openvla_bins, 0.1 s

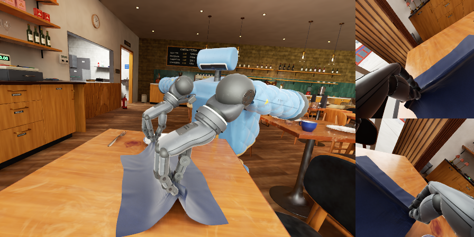R -88 69 591, -11 98 19, -92 -2 -38, 0, tips 16 37 124, 24 48 124, 6 48 125, -13 48 121. L -14 130 345, -10 98 19, 96 4 29, 0, tips 15 -37 125, 24 -49 124, 6 -49 125, -13 -48 121. Camera 279, 7 -97 -21

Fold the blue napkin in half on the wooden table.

124 117 121 125 124 131 0 128 128 128 128 128 128 128 128 128 128 128 128 127 117 123 126 124 132 0 128 128 128 128 128 128 128 128 128 128 128 128
